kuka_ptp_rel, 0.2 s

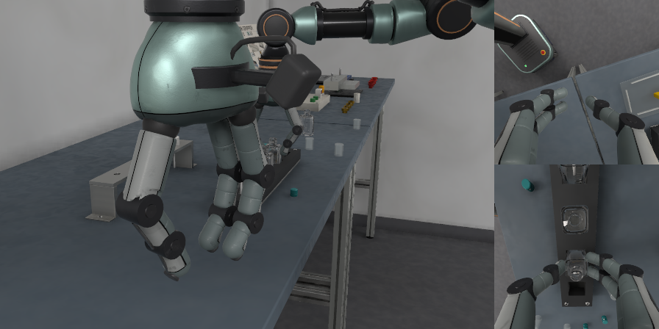R joints -9 22 97 22 -88 16, 372 -355 904, 0 0 -100, 97 -24 0, 27, tips 0 -23 145, 12 22 146, -12 22 146. L joints 2 22 107 23 -108 -120, 421 333 1013, 0 0 -100, 60 80 0, 26, tips 0 22 146, 12 -21 146, -12 -21 147. Torso joints 925. Base. Camera 374 656 1164, 5 -96 -28, -100 -5 0

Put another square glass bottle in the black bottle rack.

R: PTP_REL {A1 0.02, A2 -0.08, A3 -0.33, A4 -0.08, A5 0.28, A6 -0.13}
R: GRIP(12.5)
R: SET_thumb({thumb_x 0.0, thumb_y -8.0, thumb_z 2.8})
R: SET_index({index_x 0.0, index_y 5.5, index_z 2.2})
R: SET_middle({middle_x 0.0, middle_y 5.9, middle_z 2.1})
L: GRIP(26.1)
